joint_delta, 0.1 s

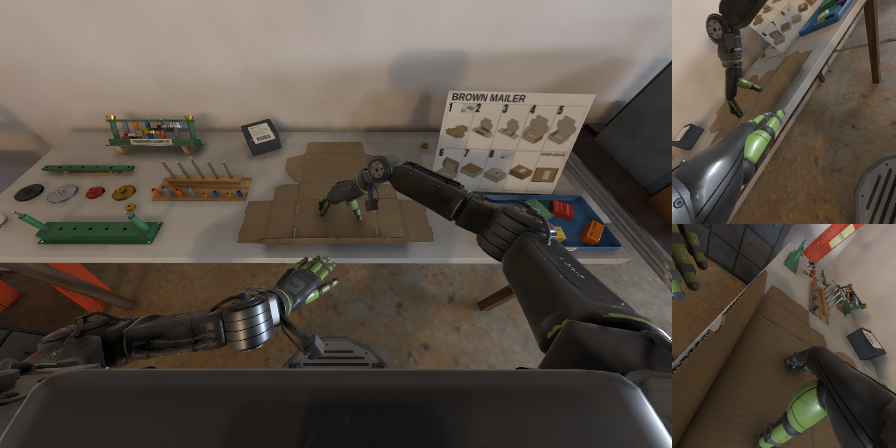R joints 61 21 -74 69 86 -55 -42, 529 -15 723, 1 -1 -100, 18 98 -1, 96, tips 16 -12 123, 21 106 124, 4 105 126, -13 107 122, -28 104 102. L joints 22 42 -74 144 1 -83 54, 259 64 740, 3 -2 -100, -88 48 -4, 29, tips 56 -104 74, 27 -143 97, 4 -153 102, -17 -142 101, -39 -120 89. Torso joints 339. Base. Head 0 55. Camera 91 -1 1297, 57 0 -82, 0 -100 0

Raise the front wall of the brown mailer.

R505493491492492488511500t499500500i500500500m499506500r500500500 L503489501493501495500500t500500500i500500500m500500500r500499498l500498497 E500500
